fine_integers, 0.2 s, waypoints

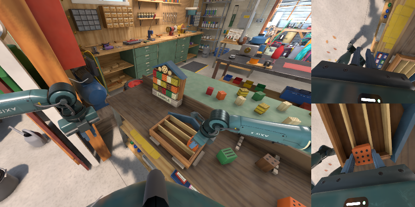R 409 -196 85, 15 15 -98, 70 -71 0, 48. L 377 272 190, 0 0 -100, 69 -72 0, 17. Base. Head 0 40. Camera 115 0 586, 77 0 -64, 0 -100 0
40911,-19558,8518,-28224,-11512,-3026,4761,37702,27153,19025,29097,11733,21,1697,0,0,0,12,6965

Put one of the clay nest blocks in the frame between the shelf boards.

40911,-19758,8118,-28214,-11500,-3012,3792,37779,27235,19122,29135,11843,-160,1697,-32,-16,2,8,6965
